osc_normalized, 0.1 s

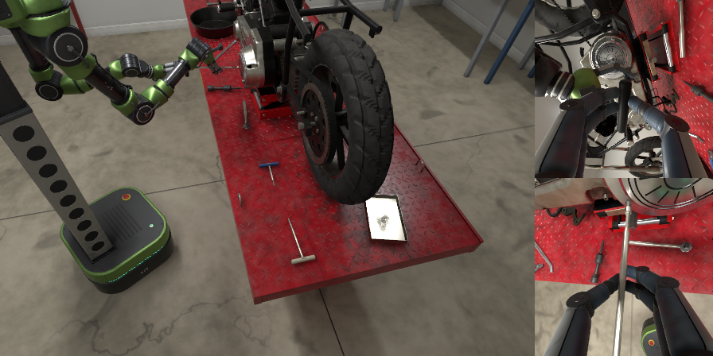R 709 -105 976, 49 1 -87, -38 -90 -23, 0, tips 0 -6 144, 12 6 146, -12 4 146. L 572 -41 995, 87 -48 -6, 18 44 -88, 10, tips 0 14 144, 12 -13 146, -12 -13 146. Base. Camera -156 -1315 1906, 46 46 -76, 72 -69 2

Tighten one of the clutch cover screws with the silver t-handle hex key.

[0.000, 0.000, 0.000, 0.000, 0.000, 0.000, 1.00, 0.000, 0.000, 0.000, 0.000, 0.000, 0.000, 0.000, 0.000, 0.000, 0.003, 0.000, -0.002, 0.050, -0.027, -0.007, 1.00, 0.000, 0.000, 0.000, 0.000, 0.000, 0.000, 0.000, 0.000, 0.000, 0.000, 0.000, 0.000]
